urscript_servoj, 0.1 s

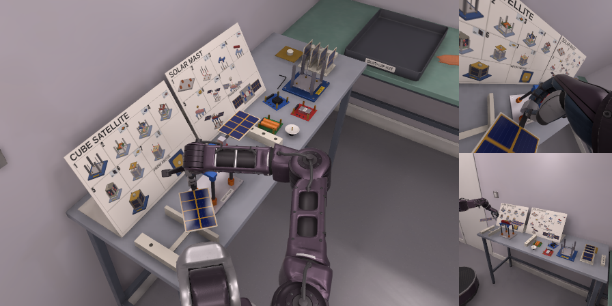R joints 96 43 -101 96 57 -70 77, 595 -178 201, 0 0 -100, 96 -26 0, 15, tips 12 26 104, 20 53 105, 6 53 105, -9 36 47, -18 35 43. Torso joints 735. Base. Camera -156 75 1099, 63 -31 -71, -44 -90 0
servoj([1.6701, 0.7425, -1.7706, 1.6678, 0.9948, -1.2255, 1.3379])
rq_move(209)
set_thumb([0.012, 0.026, 0.104])
set_index([0.020, 0.053, 0.105])
set_middle([0.006, 0.053, 0.105])
set_ring([-0.009, 0.036, 0.047])
set_little([-0.018, 0.035, 0.043])
set_torso([0.735])
set_base([0.000, 0.000, 0.0000])

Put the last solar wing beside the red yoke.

servoj([1.7542, 0.6786, -1.8612, 1.5667, 1.0610, -1.2770, 1.4632])
rq_move(254)
set_thumb([0.015, 0.048, 0.095])
set_index([0.018, 0.043, 0.102])
set_middle([0.004, 0.043, 0.100])
set_base([0.000, 0.000, -0.0003])
